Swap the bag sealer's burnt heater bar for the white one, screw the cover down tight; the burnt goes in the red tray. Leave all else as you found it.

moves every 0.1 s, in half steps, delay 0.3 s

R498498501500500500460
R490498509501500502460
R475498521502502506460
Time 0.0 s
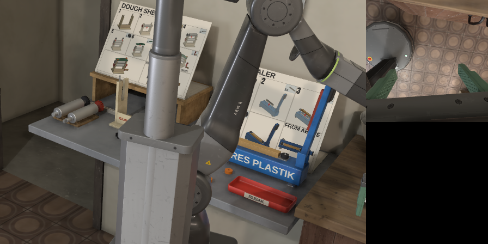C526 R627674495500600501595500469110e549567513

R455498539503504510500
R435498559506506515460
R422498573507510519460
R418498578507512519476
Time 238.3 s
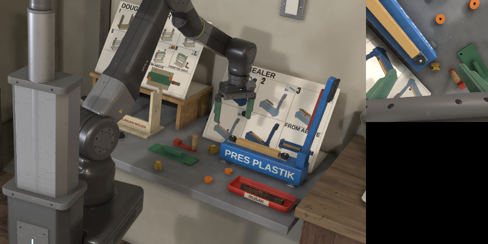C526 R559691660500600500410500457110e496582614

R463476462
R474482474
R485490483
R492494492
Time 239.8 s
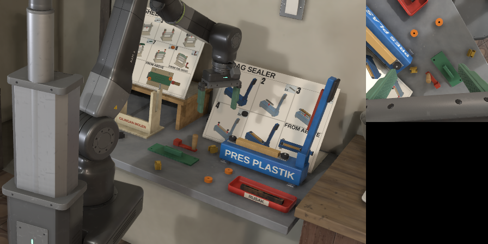C526 R545679644500600499410500456110e482570598

done
